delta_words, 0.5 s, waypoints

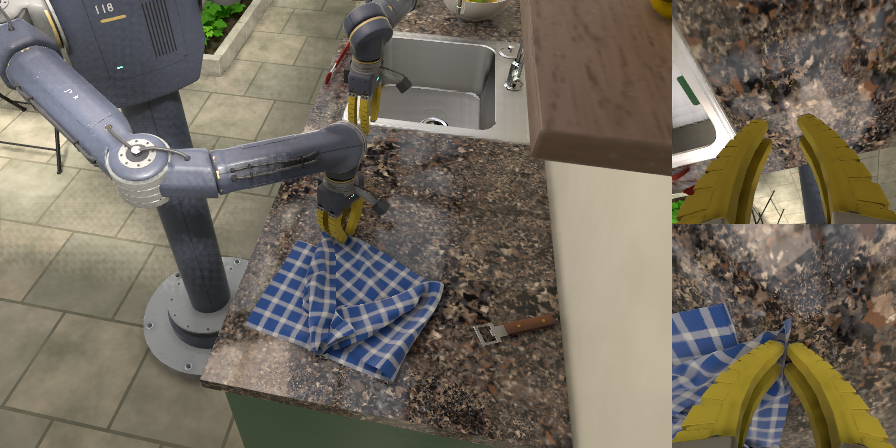R 9 833 749, 0 100 0, 64 0 77, 1. L 66 747 1026, 0 100 0, -38 0 -93, 35. Camera 837, 0 73 68, 100 0 0

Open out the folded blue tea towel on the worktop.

R up 113 near 77 tipnear 2 ccw 24 tipright 2 open 1 L left 11 down 4 near 25 close 1
